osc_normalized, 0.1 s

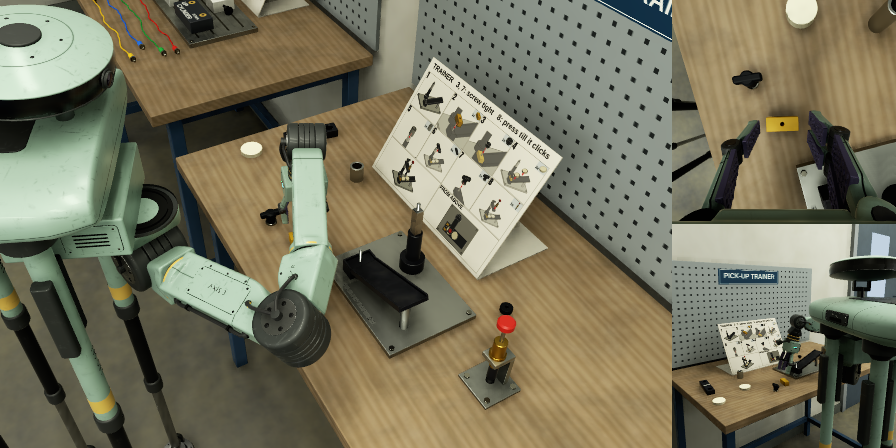R 512 161 82, -4 27 -96, 99 13 0, 61. Base. Camera 469 -876 1037, 8 72 -69, 99 -10 1

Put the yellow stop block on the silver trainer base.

[0.002, 0.000, -0.019, -0.015, -0.002, 0.017, -0.30, 0.000, 0.000, 0.000]
